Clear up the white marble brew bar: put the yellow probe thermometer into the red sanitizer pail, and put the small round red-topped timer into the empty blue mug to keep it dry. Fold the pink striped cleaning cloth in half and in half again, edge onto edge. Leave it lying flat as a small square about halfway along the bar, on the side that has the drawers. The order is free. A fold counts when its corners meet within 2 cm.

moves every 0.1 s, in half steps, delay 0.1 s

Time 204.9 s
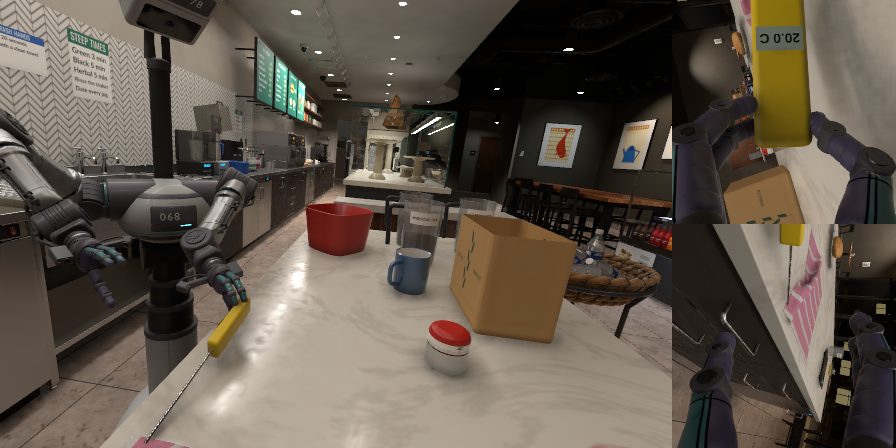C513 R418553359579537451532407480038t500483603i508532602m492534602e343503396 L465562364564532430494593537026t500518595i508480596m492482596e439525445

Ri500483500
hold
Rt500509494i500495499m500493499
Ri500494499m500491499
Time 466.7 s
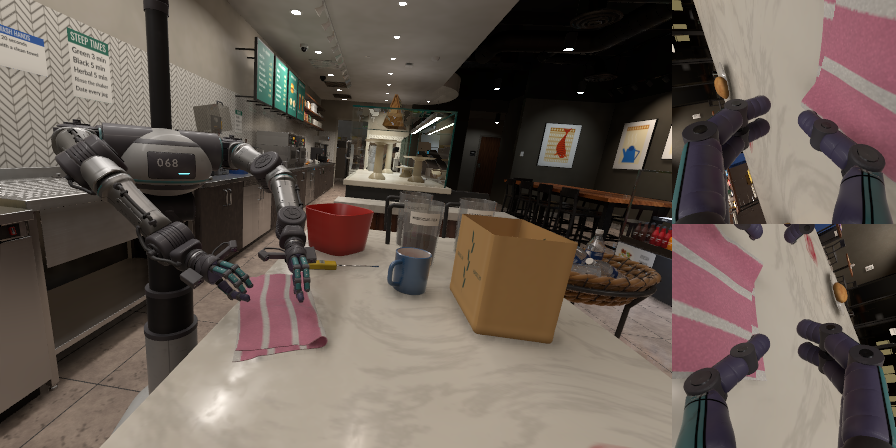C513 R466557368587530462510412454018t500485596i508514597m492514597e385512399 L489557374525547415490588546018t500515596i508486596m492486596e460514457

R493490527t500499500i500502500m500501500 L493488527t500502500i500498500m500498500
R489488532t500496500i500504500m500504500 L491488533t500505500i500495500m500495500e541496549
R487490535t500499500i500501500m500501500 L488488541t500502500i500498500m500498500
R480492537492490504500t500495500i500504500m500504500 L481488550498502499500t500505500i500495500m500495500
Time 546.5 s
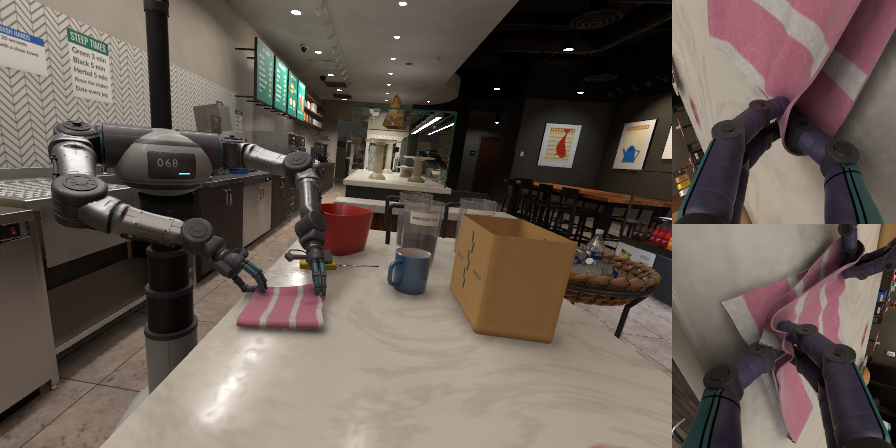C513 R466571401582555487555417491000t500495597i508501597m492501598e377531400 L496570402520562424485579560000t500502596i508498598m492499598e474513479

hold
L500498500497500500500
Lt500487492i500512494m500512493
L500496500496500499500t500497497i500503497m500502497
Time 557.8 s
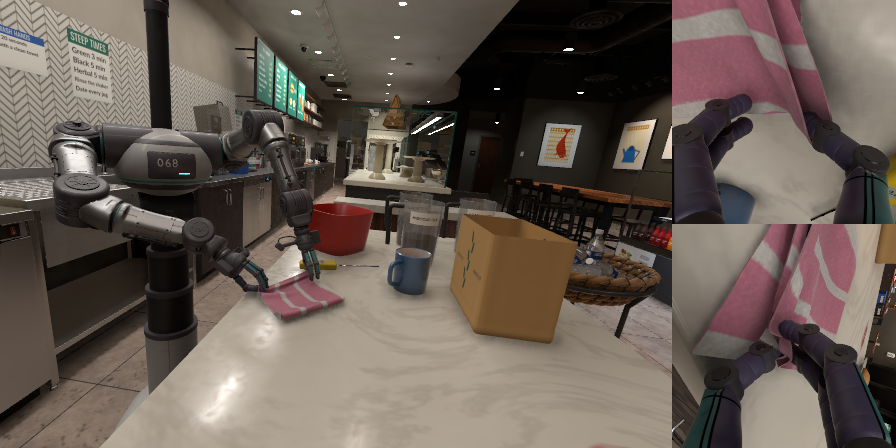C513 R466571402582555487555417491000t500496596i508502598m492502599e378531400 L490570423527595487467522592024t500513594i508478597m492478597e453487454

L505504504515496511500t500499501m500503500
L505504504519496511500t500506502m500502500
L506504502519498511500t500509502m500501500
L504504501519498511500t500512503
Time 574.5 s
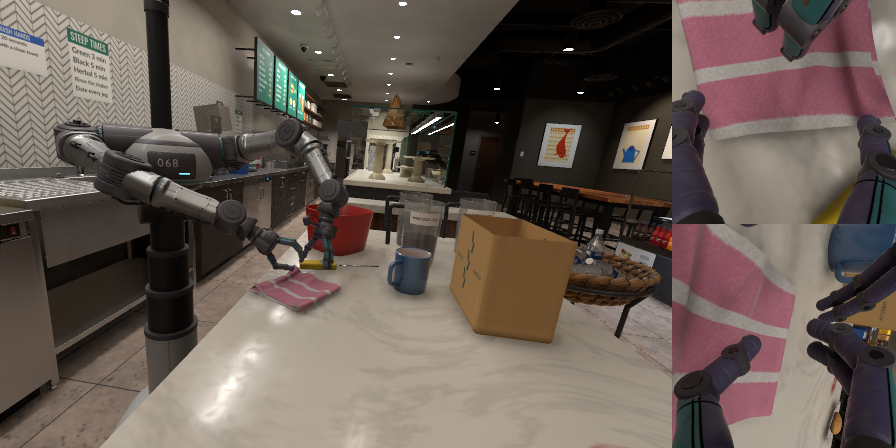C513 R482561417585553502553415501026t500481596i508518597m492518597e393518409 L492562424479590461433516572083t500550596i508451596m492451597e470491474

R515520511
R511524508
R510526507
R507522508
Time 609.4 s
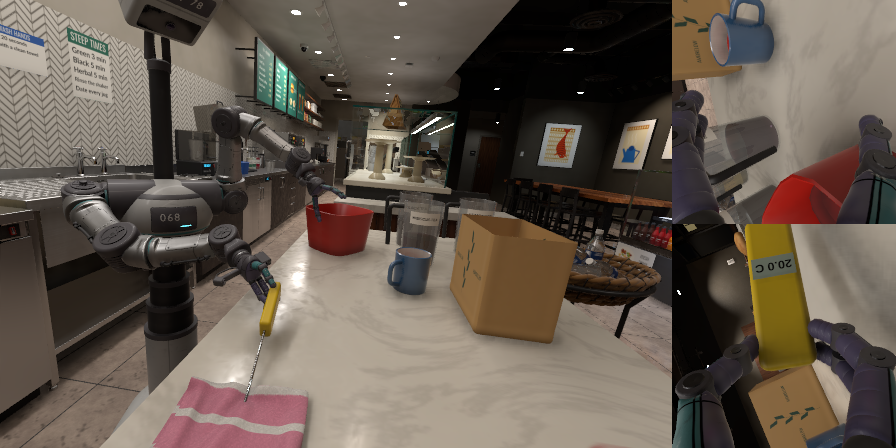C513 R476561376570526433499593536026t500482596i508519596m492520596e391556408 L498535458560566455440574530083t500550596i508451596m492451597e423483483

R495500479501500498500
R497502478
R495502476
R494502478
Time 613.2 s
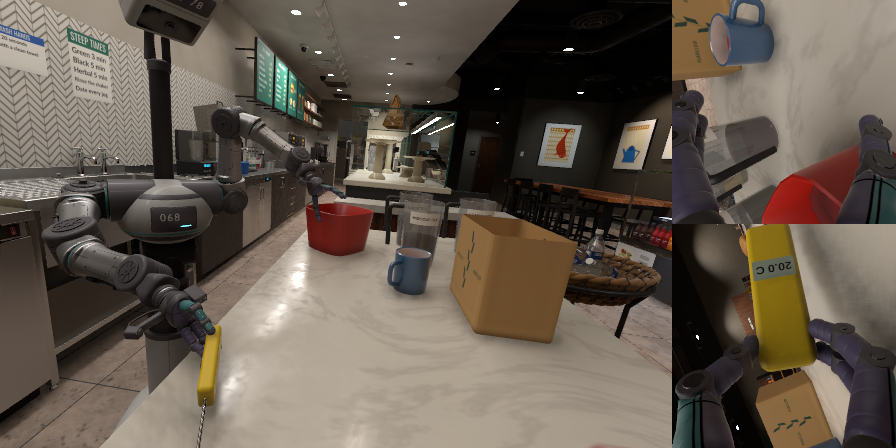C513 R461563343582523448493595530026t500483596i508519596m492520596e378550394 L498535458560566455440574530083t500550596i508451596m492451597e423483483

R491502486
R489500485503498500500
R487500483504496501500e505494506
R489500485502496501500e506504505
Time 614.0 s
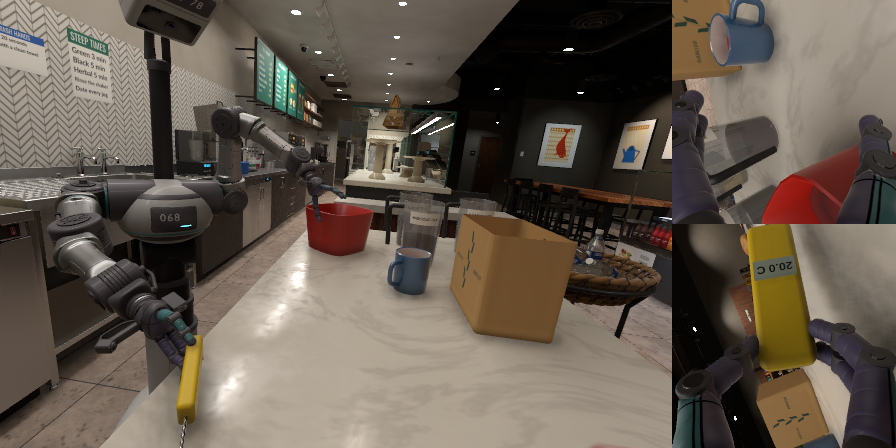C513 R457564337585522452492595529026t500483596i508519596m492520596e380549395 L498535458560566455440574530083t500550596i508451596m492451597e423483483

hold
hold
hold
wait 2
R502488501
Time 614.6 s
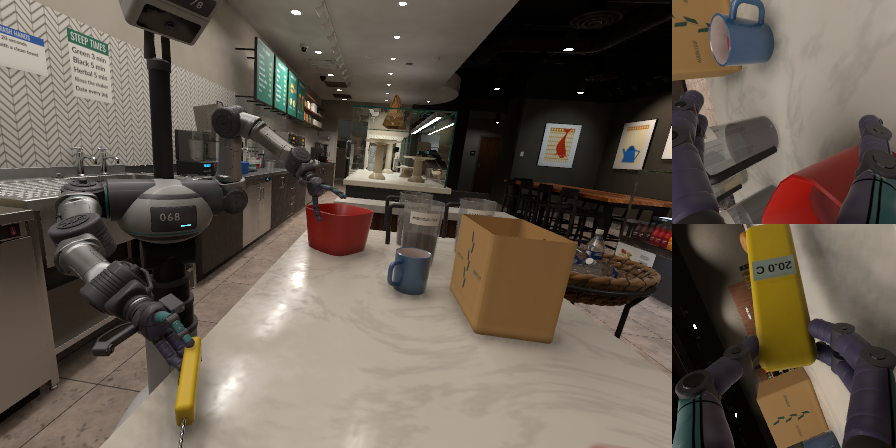C513 R457564337585522452492595529026t500483596i508519596m492520596e380549395 L498535458560566455440574530083t500550596i508451596m492451597e423483483

R502478504502502501500
R501472508
R500468510502502501500
R502468511504504501500e484454488 Le500502500
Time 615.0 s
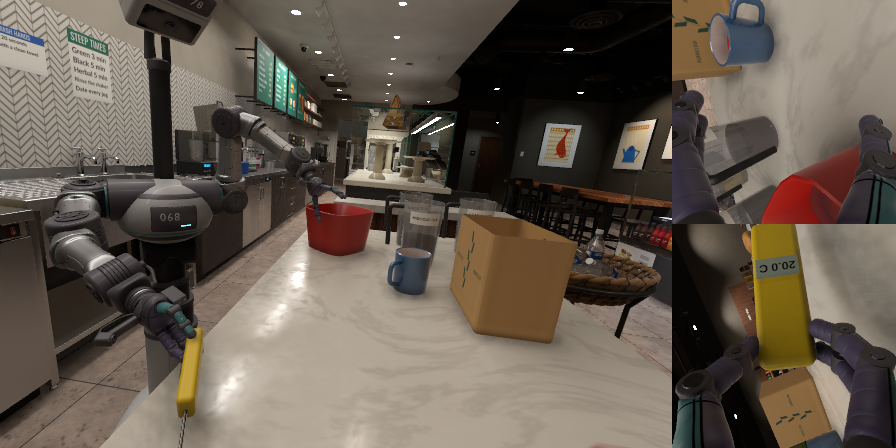C513 R458559338585522452492595529026t500483596i508519596m492520596e377544393 L498535457560566455440574530083t500550596i508451596m492451597e423483483

R502470514504504501500t500529484i500468481m500484494e487460491 Le501502498
R502480521506510502500t500523490i500472486m500490497
R504482525507518500500
R503482520504520498500t500526487i500470484m500487496
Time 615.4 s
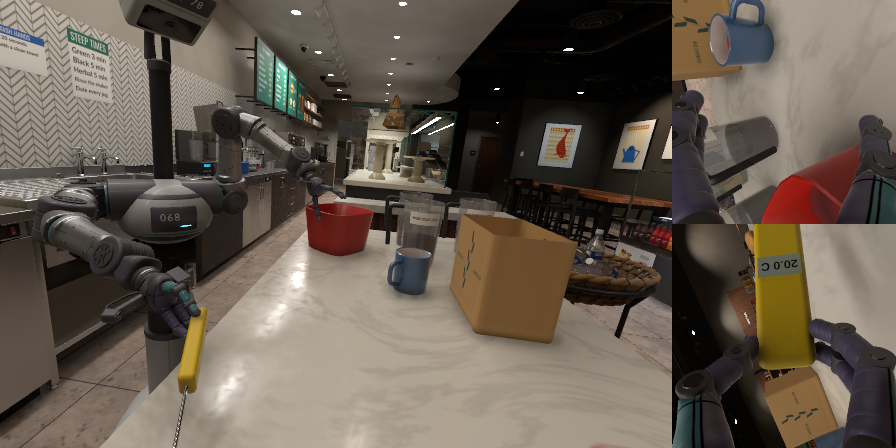C513 R458555342582526449491594533026t500482596i508519596m492520596e375540391 L498535457560566455440574530083t500550596i508451596m492451597e423483483

R501496513501514498500t500529484i500468482m500484495
R501512506500508500500t500532481i500466480m500481494
R500522500
R500526497m500482494
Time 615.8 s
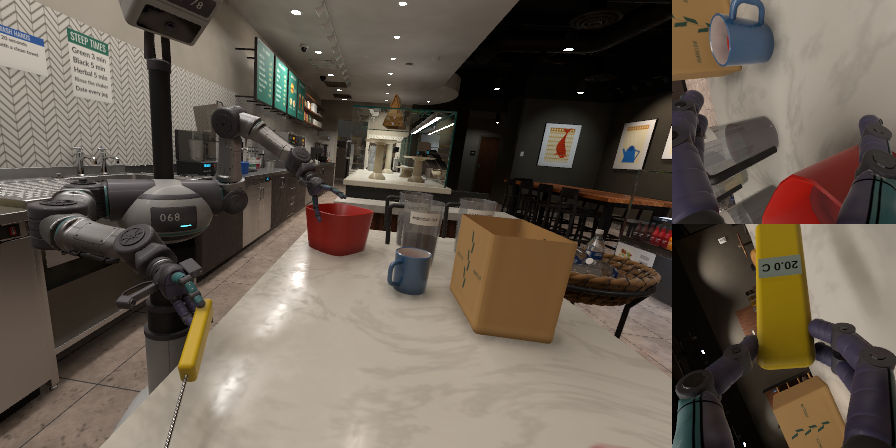C513 R459555344577526442495594535026t500482596i508519596m492520596e374542391 L498535457560566455440574530083t500550596i508451596m492451597e423483483

R499528494498502499500
R499524494
R496522492500500500500
R494516488500498500500
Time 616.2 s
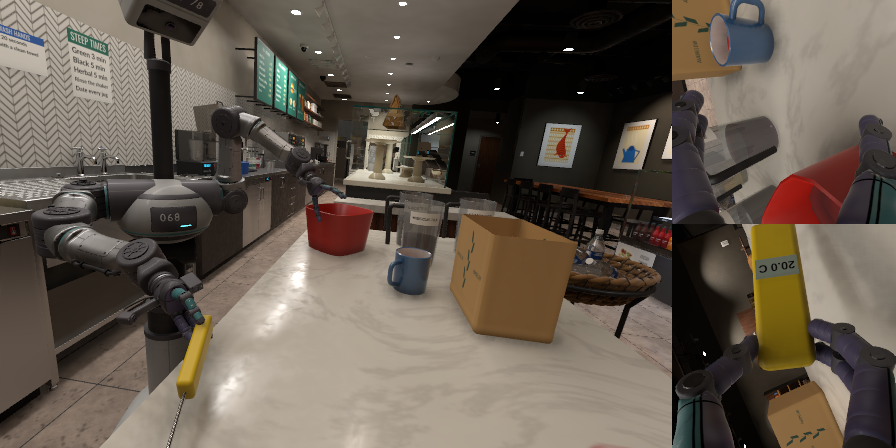C513 R459560343577525441496594534026t500482596i508519596m492520596e375545391 L498535458560566455440574530083t500550596i508451596m492451597e423483483

R489510485500496500500
R487506483500494500500
R486504482500494500500
R486504482502496501500
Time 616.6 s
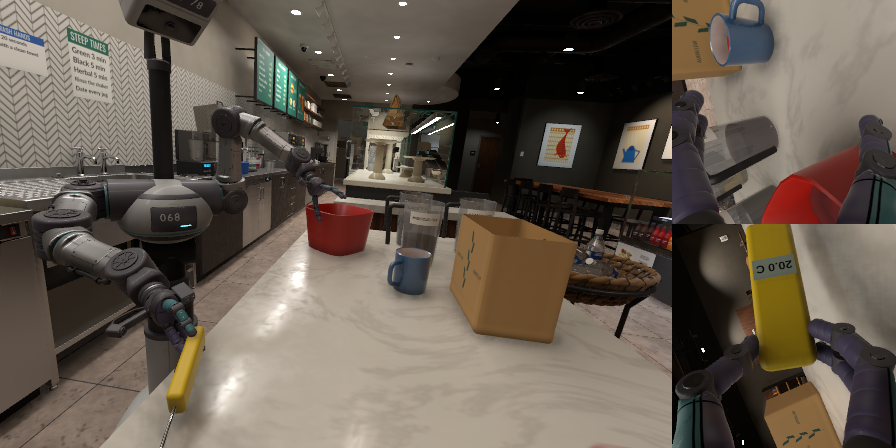C513 R456562340579524443495594533026t500483596i508519596m492520596e375546391 L498535458560566455440574530083t500550596i508451596m492451597e423483483

R486502482502496501500
R487504483502494501500
R486506482500494500500
R484506481500496500500t500531482m500480493
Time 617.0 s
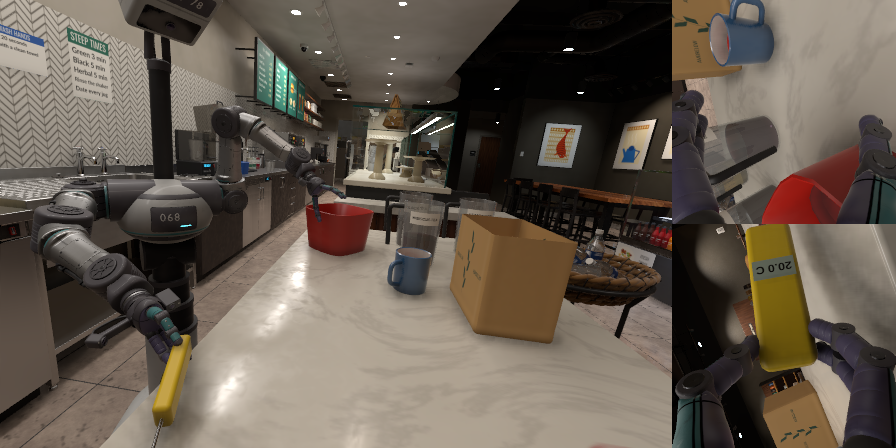C513 R454563336581524446493595532026t500483596i508519597m492521596e375543391 L498535458560566455440574530083t500550596i508451596m492451597e423483483

R484506481500496500500
R486500482501496498500
R488498486500496500500
R491498491502496501500
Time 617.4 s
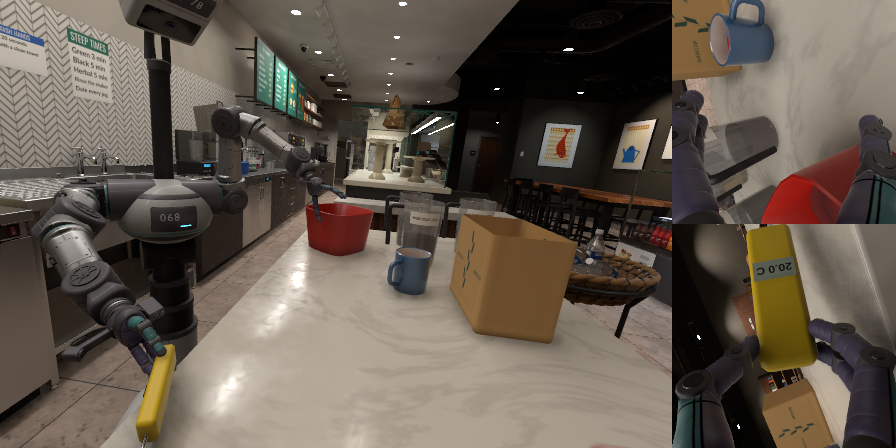C513 R451563332583522448493595530026t500483596i508519597m492521596e378542393 L498535458560566455440574530083t500550596i508451596m492451597e423483483

hold
hold
hold
hold
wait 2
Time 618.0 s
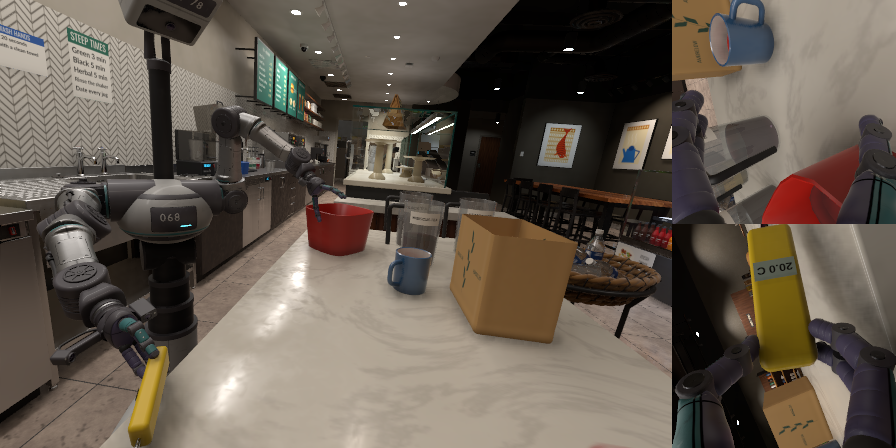C513 R450563331583523450493595530026t500483596i508519597m492521596e379543394 L498535458560566455440574530083t500550596i508451596m492451597e423483483

hold
R499498502
R498494503
R497490508
R497486510
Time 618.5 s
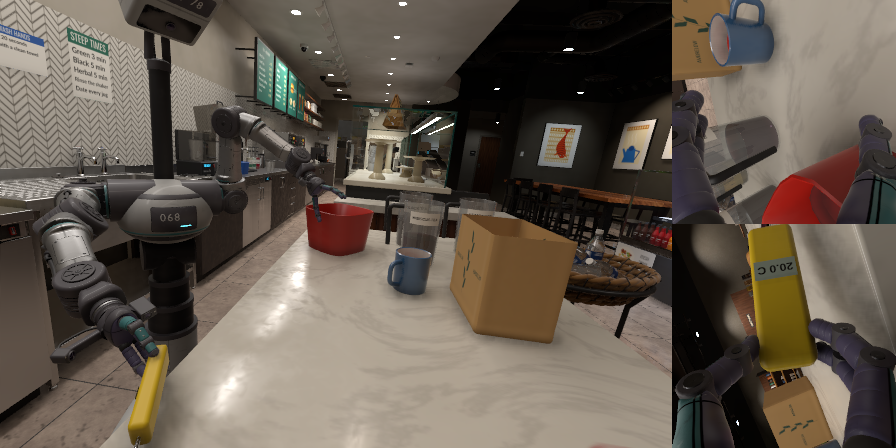C513 R450562331583523450493595530026t500483596i508519597m492521596e376541392 L498535458560566455440574530083t500550596i508451596m492451597e423483483

R498488513
R498484516
R499484519
R496478519497500500500
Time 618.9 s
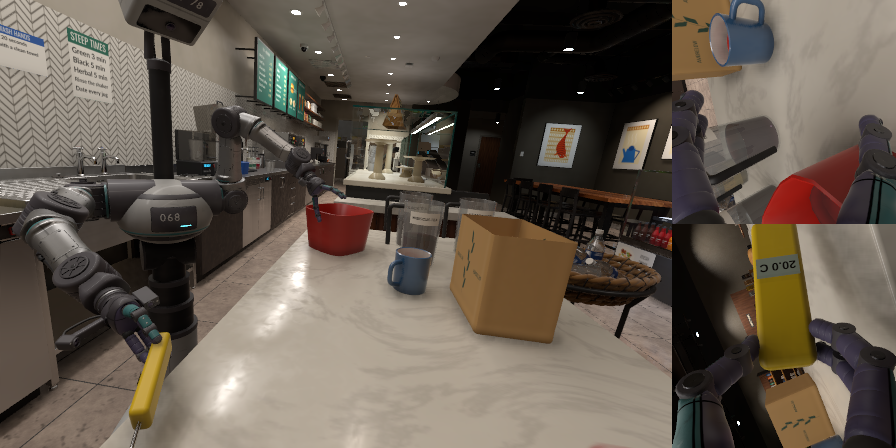C513 R450559334583523450492595531026t500483596i508519596m492520596e370539389 L498535457560566455440574530083t500550596i508451596m492451597e423483483

R496476519t500525488i500469484m500486496
R495476521498500499500t500522491i500471486m500489497
R496480526497500498500t500524489i500470484m500488496
R498484530494500498500t500528486i500469483m500485496e475526494
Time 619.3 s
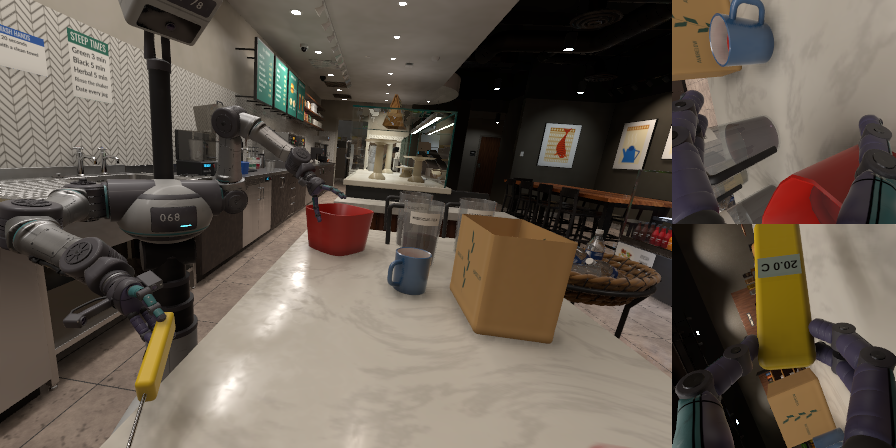C513 R449555339583522449493595529026t500482596i508519596m492520596e363542386 L498535458560566455440574530083t500550596i508451596m492451597e423483483

R499486529t500531482i500467480m500483494e484522495
R498490523496500499500t500532481i500466480m500482494
R498494513
hold
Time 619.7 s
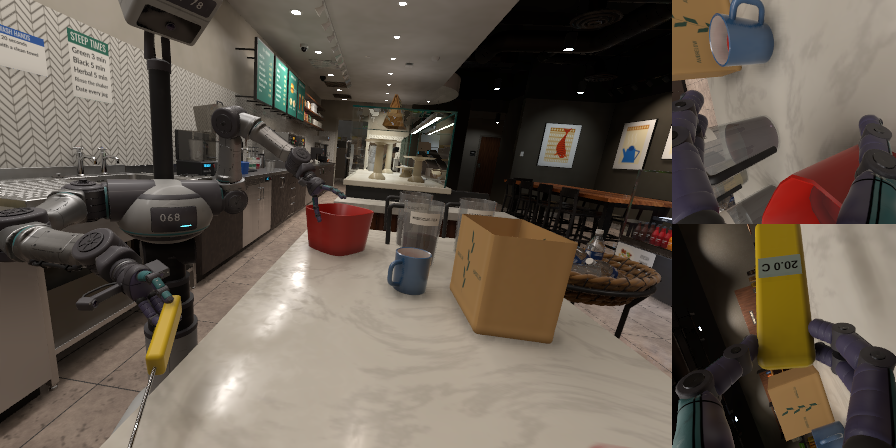C513 R448553343583520448493596526026t500482596i508519596m492520596e361545385 L498535457560566455440574530083t500550596i508451596m492451597e423483483

hold
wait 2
R504504498
R509508494
R511514491503500500500
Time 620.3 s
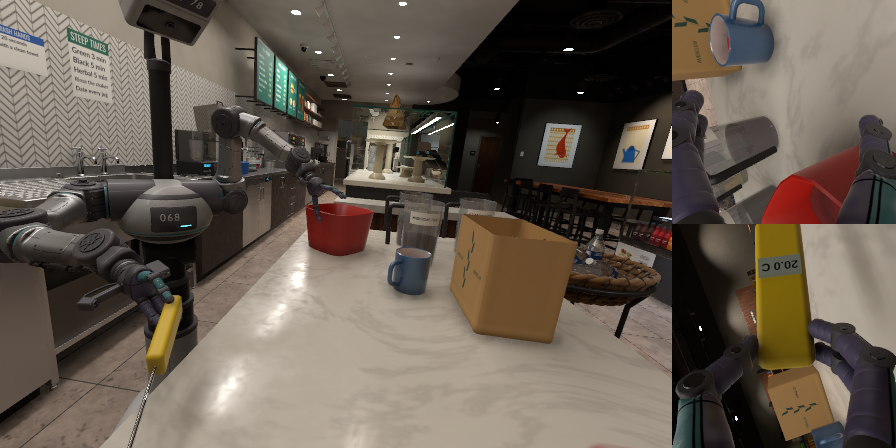C513 R449553343583520448493596526026t500482596i508519596m492520596e361546385 L498535457560566455440574530083t500550596i508451596m492451597e423483483

R514516488
R513514489
R512512494
R511510505
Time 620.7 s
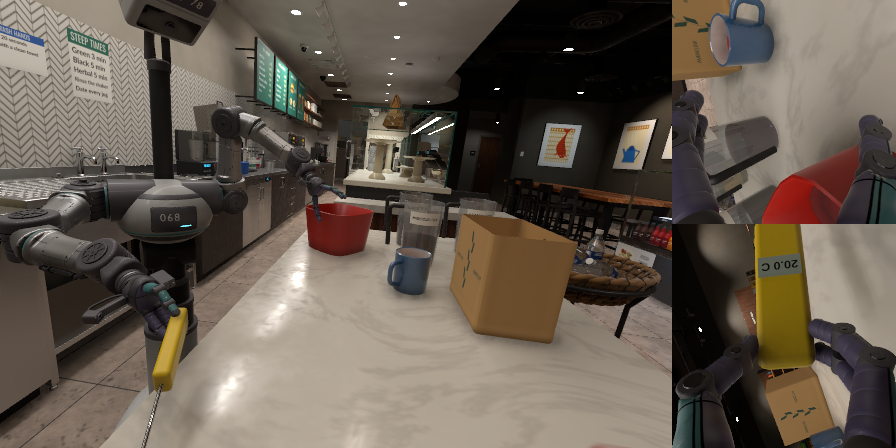C513 R452556341583520449494596527026t500482596i508519596m492520596e365546387 L498535457560566455440574530083t500550596i508451596m492451597e423483483

R511506515
R509504519500498500500
R507504520
R509502521
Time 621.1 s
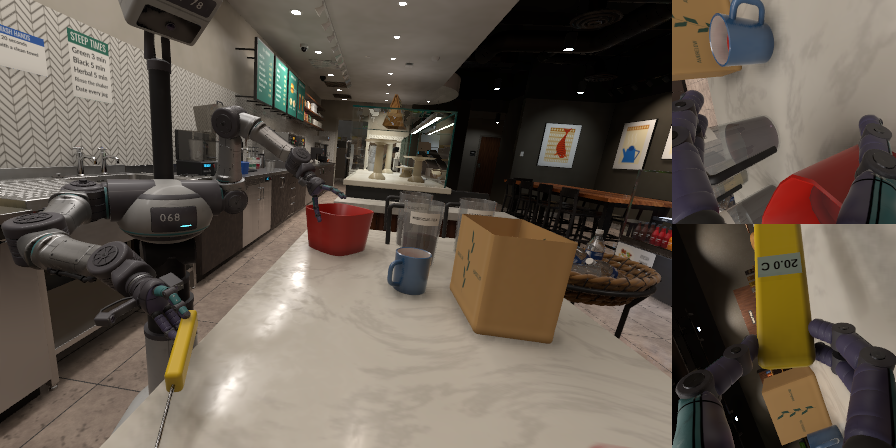C513 R454558344584520449493596527026t500482596i508519596m492520596e367548387 L498535457560566455440574530083t500550596i508451596m492451597e423483483

R509502521
R509502521497498500500
R508502523
R508502523
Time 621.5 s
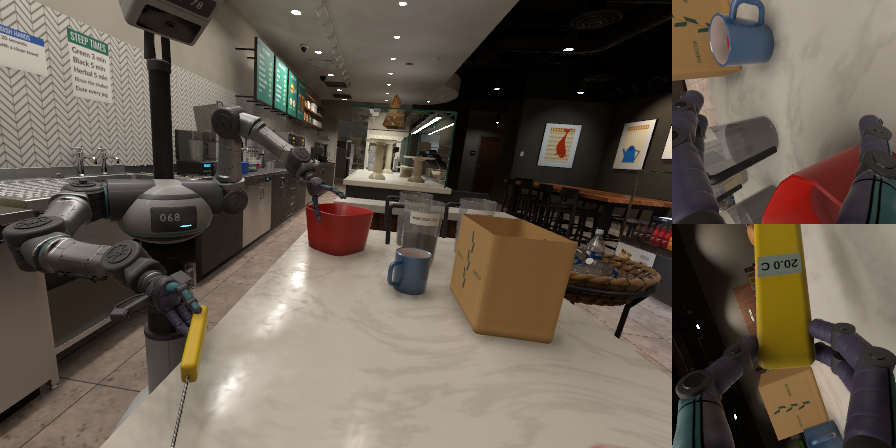C513 R456559349584520450493596526026t500482596i508519596m492520596e367550388 L498535457560566455440574530083t500550596i508451596m492451597e423483483

R508500523
R507500525
R506500526498498499500
R506500526
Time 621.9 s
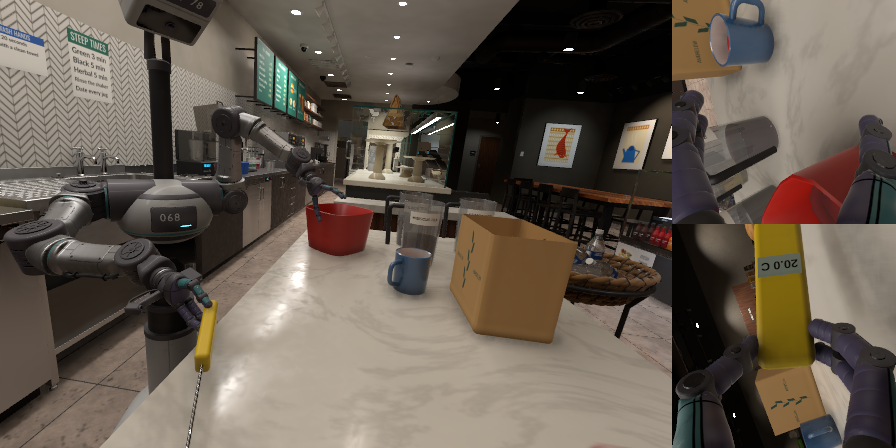C513 R457559354584519450493596526026t500482596i508519596m492520596e367552388 L498535457560566455440574530083t500550596i508451596m492451597e423483483

R506498526
R507498528
R506498526
R506500526
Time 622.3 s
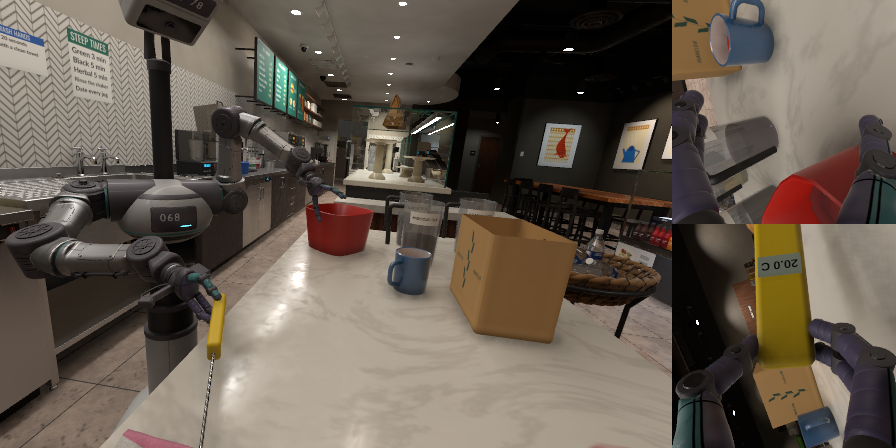C513 R458559359585519450493596525026t500482596i508519596m492520596e367554389 L498535457560566455440574530083t500550596i508451596m492451597e423483483

R506500526500498500500
R507498528
R506498526
R506500522
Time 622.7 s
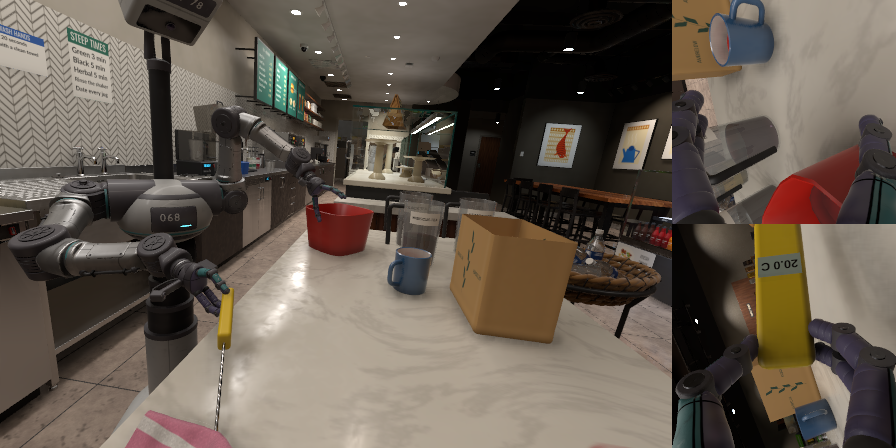C513 R460559366585519451493596526026t500482596i508519596m492520596e368555389 L498535457560566455440574530083t500550596i508451596m492451597e423483483

R505500516
R502500511
hold
hold
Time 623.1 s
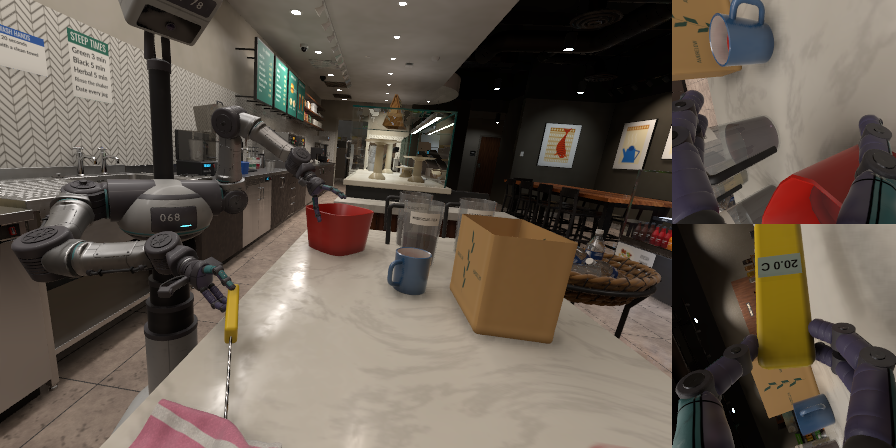C513 R460559368585519451493596526026t500482596i508519596m492520596e368556390 L498535457560566455440574530083t500550596i508451596m492451597e423483483

hold
R500498500
R502498504500498500500
R502498514
R503500522500498500500
R505500531500496500500
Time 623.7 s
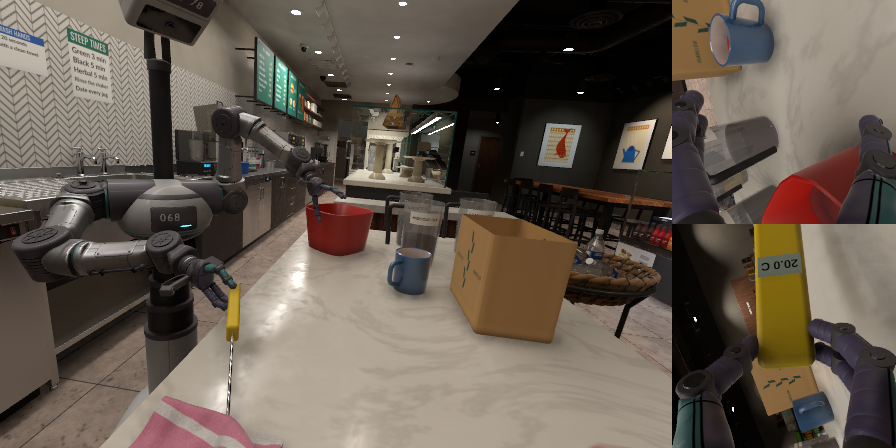C513 R461559370585519452492596526026t500482596i508519596m492520596e368556390 L498535457560566455440574530083t500550596i508451596m492451597e423483483

R505500534
R506500536500496500500
R506500536
R506498539500496500500
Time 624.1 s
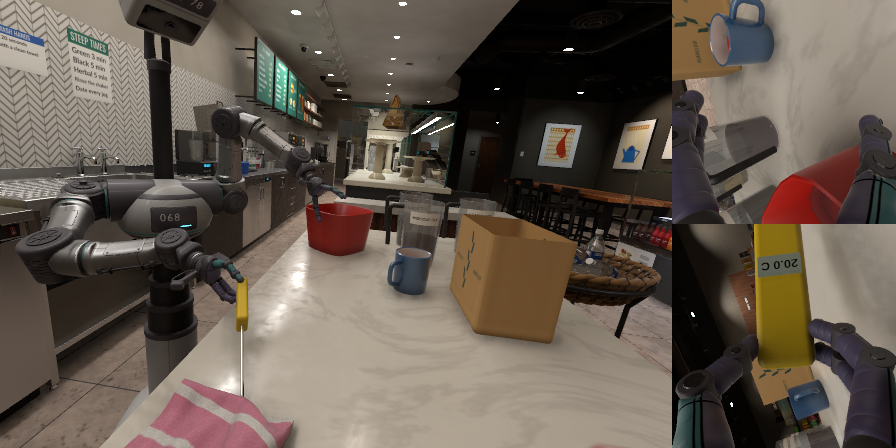C513 R462559378587520454492596525026t500482596i508519596m492520596e370557391 L498535457560566455440574530083t500550596i508451596m492451597e423483483

R506498539
R504500538500496500500
R503500537500496500500
R503498537500496500500
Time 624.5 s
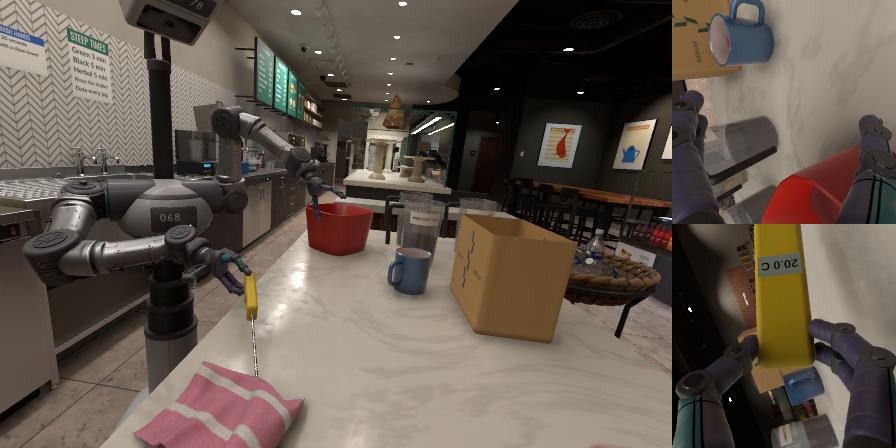C513 R463559386588520457491596525026t500482596i508519596m492520596e371558392 L498535457560566455440574530083t500550596i508451596m492451597e423483483

R501500536500494500500
R500500534500492500500
R499500532500490500500
R499500532500490500500t500532480m500483495
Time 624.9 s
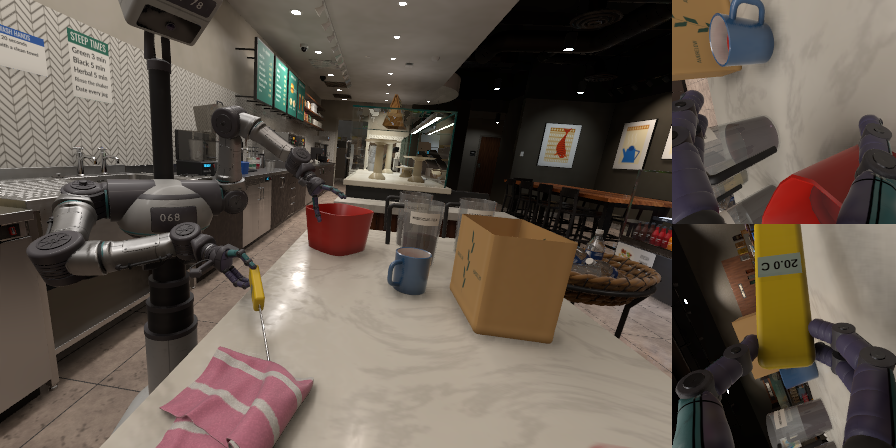C513 R463559393590520461489596525026t500482596i508519596m492520596e372559392 L498535458560566455440574530083t500550596i508451596m492451597e423483483

R496498532500490500500
R495498534498490499500
R496500532498490499500
R497500528500492500500
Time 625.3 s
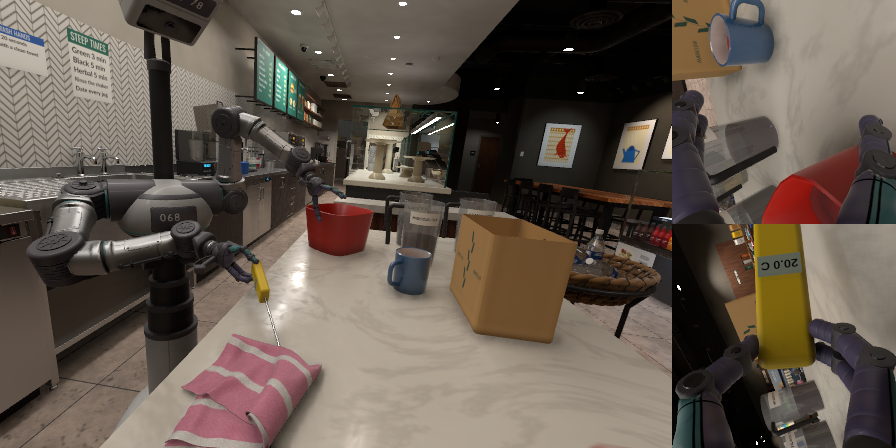C513 R462559400593519468488596524026t500482596i508519596m492520596e372559393 L498535458560566455440574530083t500550596i508451596m492451597e423483483

R497498518
R499498509500498500500
hold
R500500500
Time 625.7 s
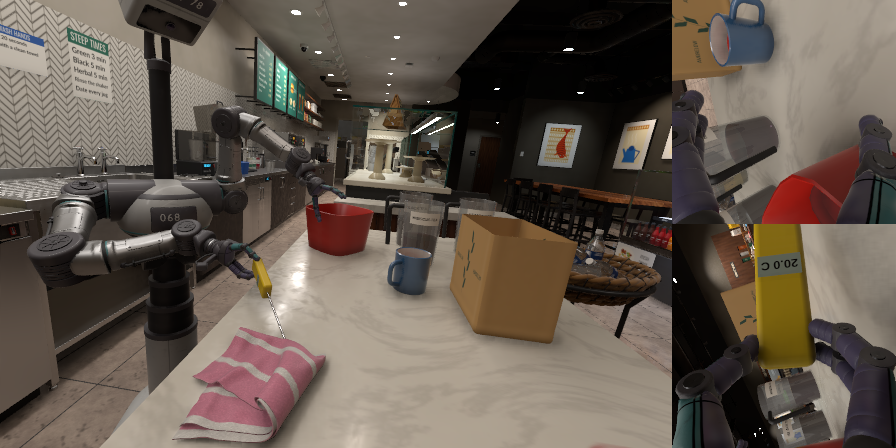C513 R462559403593520470487596524026t500482596i508519596m492520596e372559393 L498535458560566455440574530083t500550596i508451596m492451597e423483483

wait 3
R496500509500496500500
R491500519500492500500
R490498527500486500500
R488498533500484500500
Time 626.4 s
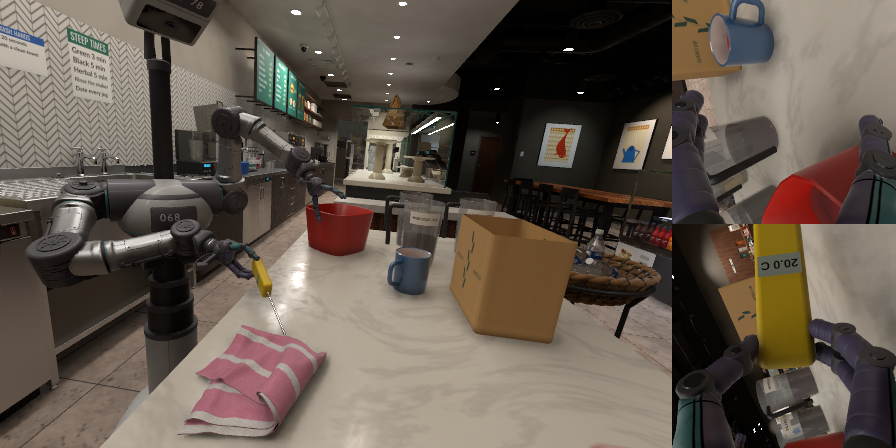C513 R461559405594520474486596523026t500482596i508519596m492520596e371559392 L498535458560566455440574530083t500550596i508451596m492451597e423483483

R487498538500484500500e491508499
R484500538500484500500 L498500499
R484500538500484500500 L499502487502502501500
R484500538500482500500 L499506474
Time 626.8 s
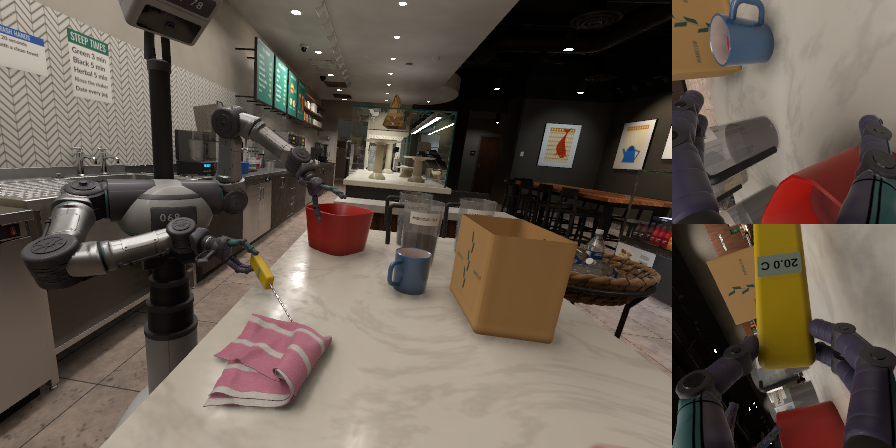C513 R458559413597520485484596521026t500482596i508519596m492520596e369560392 L498535457560567455440574530083t500550596i508451596m492451597e423483482

R484498535500482500500 L497510460503504500500
R484498533500480500500 L494512454503506500500
R483498530500476500500 L497510450504508501500
R483500530500472500500 L497510450504508501500
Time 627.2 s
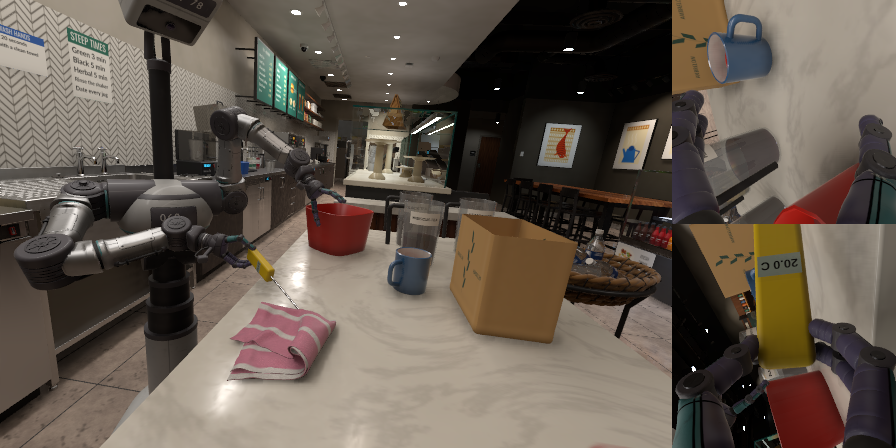C513 R454559421598520499481596519026t500482596i508519596m492520596e366559390 L498538449558568455441573534083t500550596i508451596m492451597e424485477

R482500529501470498500 L496512448504508501500
R480498527501472498500 L496512448503508500500
R482498524500476500500 L497512450502506501500
R487500521500480500500 L497512450502506501500
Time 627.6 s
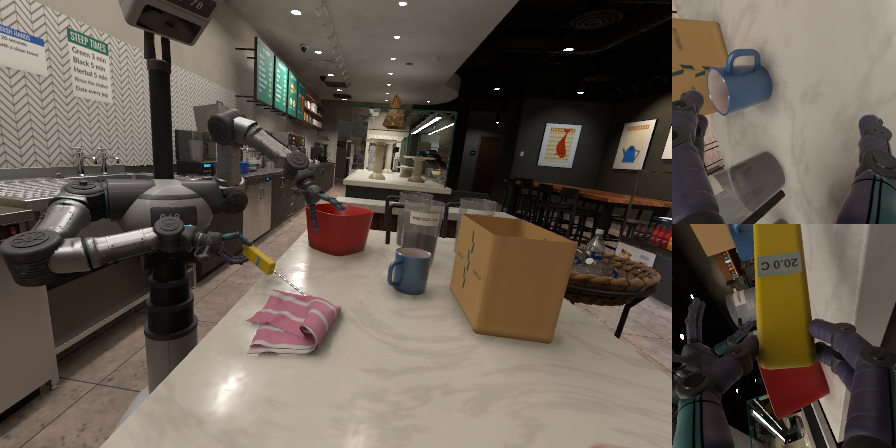C513 R450559427596519519478596515026t500482596i508519596m492520596e363556388 L497540437555569453443572540083t500550596i508451596m492451597e425488471

R492500511500488500500 L497512450504508501500e509514477
L497512450504508501500e511512481
L497512450503506500500e513514482
L496512448503506500500e513516479
